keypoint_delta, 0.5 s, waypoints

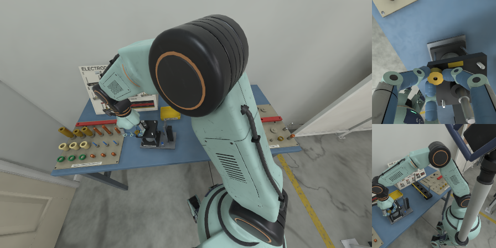R -239 512 317, 0 100 0, 72 0 70, 18, tips 0 -15 146, 12 15 146, -17 3 146. Base. Head -24 54. Camera 1520, 0 81 58, 100 0 0

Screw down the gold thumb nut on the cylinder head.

R500499501522500504476500493t500522489i483471483m529500485 B500500500
